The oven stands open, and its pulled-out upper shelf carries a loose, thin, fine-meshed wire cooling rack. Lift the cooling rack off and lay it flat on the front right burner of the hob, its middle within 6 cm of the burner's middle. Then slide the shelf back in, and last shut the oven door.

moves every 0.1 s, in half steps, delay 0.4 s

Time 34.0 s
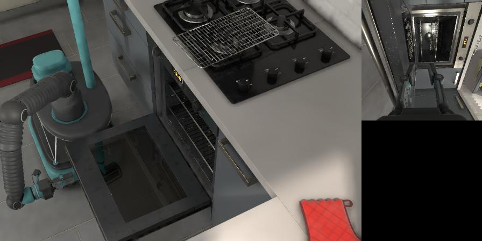C549 R372912524590500544500400500031e332824542

R509584506500500500500
R509572506
R507552503
R506530503
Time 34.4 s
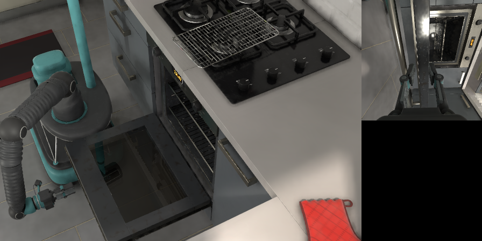C549 R369929524590500544500400500031e328841536

R502514500
hold
R500500500
hold
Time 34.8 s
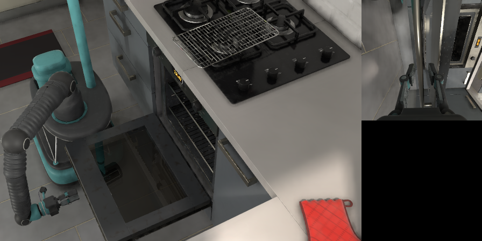C549 R371946525589499545500400500031e328855532

hold
R504500503
R509500504
R517500507
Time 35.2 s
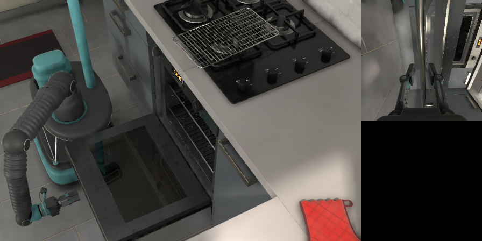C549 R371947525590500544500400500031e328856532

R524500511
R530500516
R536500517500500500503
R537500517
